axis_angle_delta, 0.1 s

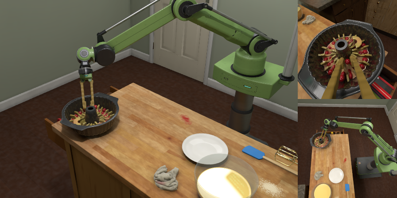R 945 -394 952, 40 51 -76, 79 -61 0, 18. Camera 1681 652 1798, -63 -56 -54, -67 74 1

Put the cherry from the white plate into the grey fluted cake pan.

position: 0.1 0.0 -0.8; rotation: -0.65 0.75 0.13 0.1; gripper: 1.6
